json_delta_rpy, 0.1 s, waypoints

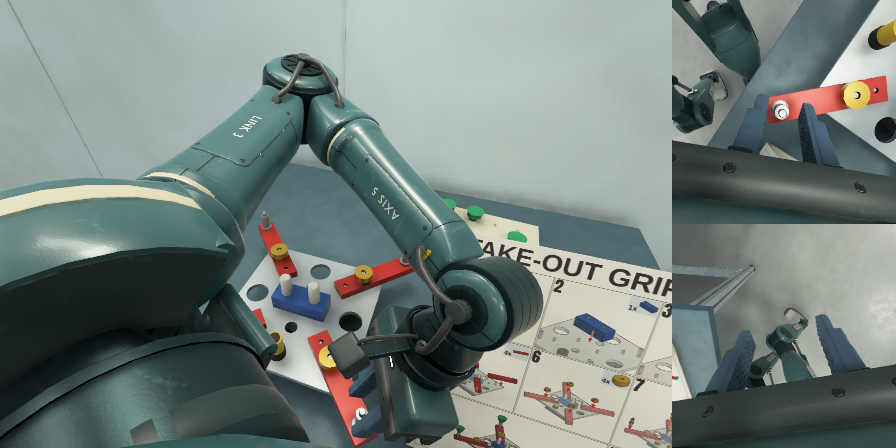R 309 -421 166, 0 0 -100, -68 -73 0, 60. L 203 161 123, -32 25 -91, 61 79 0, 30. Base. Head 50 40. Camera 84 65 518, 49 59 -64, 76 -64 0

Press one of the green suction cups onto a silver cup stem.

{"right": {"position": {"x": 0.0, "y": -0.4, "z": 1.3}, "rotation": {"roll": 0.2, "pitch": 0.0, "yaw": 0.1}}, "left": {"position": {"x": 6.4, "y": 7.6, "z": 30.0}, "rotation": {"roll": -0.2, "pitch": 0.1, "yaw": 0.2}, "grip": 0.50}, "base": {"forward": 0.0, "left": 0.4, "turn_left": 0.0}, "head": {"pan": -0.4, "tilt": -0.1}}
